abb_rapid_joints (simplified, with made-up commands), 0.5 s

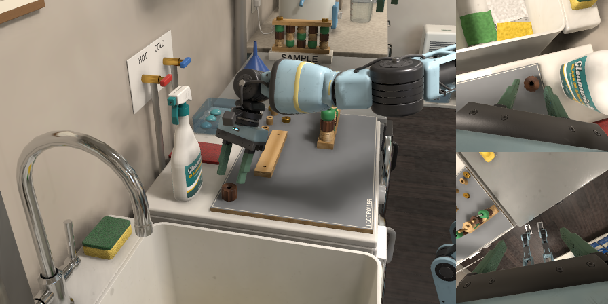R joints 132 20 -78 97 -69 106 -99, 428 -56 1173, 0 0 -100, 0 -100 0, 110. L joints 109 73 -95 73 68 -79 -92, 489 675 923, 4 40 -92, 99 -10 0, 50. Torso joints 439. Base. Camera -92 1441 1509, 53 -69 -48, -80 -59 -3
T_ROB_R: MoveAbsJ [132.1,20.4,-77.7,96.7,-69.1,105.9,-98.8], v10, fine, tool0;
T_ROB_R: g_MoveTo 110.0;
T_ROB_L: MoveAbsJ [108.5,73.3,-95.1,73.4,67.7,-79.2,-91.8], v10, fine, tool0;
T_ROB_L: g_MoveTo 49.6;
Set_torso [439.2];
Set_base [0.0,0.0,0.0];

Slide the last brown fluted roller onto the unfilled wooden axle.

T_ROB_R: MoveAbsJ [132.1,20.4,-77.7,96.6,-69.1,105.9,-98.8], v10, fine, tool0;
T_ROB_L: MoveAbsJ [106.9,72.9,-95.2,72.0,67.1,-76.9,-91.9], v20, fine, tool0;
Set_base [-0.2,0.1,0.0];
